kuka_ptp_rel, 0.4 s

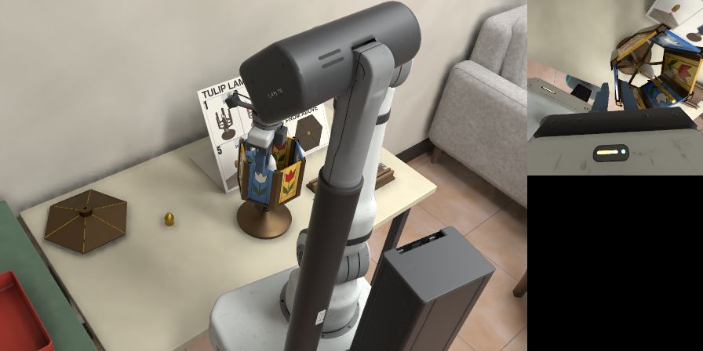R joints 5 -1 135 0 46 135, 385 -28 1001, 1 0 -100, 65 -76 1, 22. Torso joints 479. Base. Camera -428 477 1826, 63 -40 -67, -47 -88 8

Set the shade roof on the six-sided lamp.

PTP_REL {A1 -7.08, A2 0.48, A3 -7.64, A4 0.28, A5 7.34, A6 0.43}
